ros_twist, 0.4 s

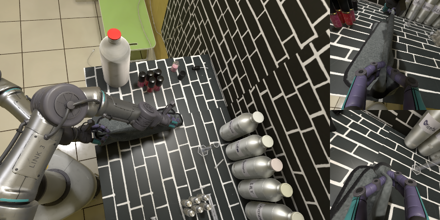R 460 -342 868, 52 -50 -70, -35 -87 36, 0, tips 0 -3 93, 8 8 97, -8 9 97. L 295 -184 868, 56 -59 -58, -64 -75 15, 0, tips 0 6 93, 8 -4 95, -8 -5 95. Camera 192 -315 1545, 38 3 -92, 51 -84 19

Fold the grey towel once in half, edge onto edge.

right_twist: {linear: {x: -0.036, y: -0.037, z: -0.062}, angular: {x: 0.28, y: -0.30, z: -0.39}}
right_gripper: {position: 0.000}
right_thumb: {thumb_x: 0.000, thumb_y: 0.000, thumb_z: 0.000}
right_index: {index_x: 0.000, index_y: 0.000, index_z: 0.000}
right_middle: {middle_x: 0.000, middle_y: 0.000, middle_z: 0.000}
left_twist: {linear: {x: -0.034, y: -0.035, z: -0.061}, angular: {x: 0.33, y: -0.35, z: -0.40}}
left_gripper: {position: 0.000}
left_thumb: {thumb_x: 0.000, thumb_y: 0.000, thumb_z: 0.000}
left_index: {index_x: 0.000, index_y: 0.000, index_z: 0.000}
left_middle: {middle_x: 0.000, middle_y: 0.000, middle_z: 0.000}
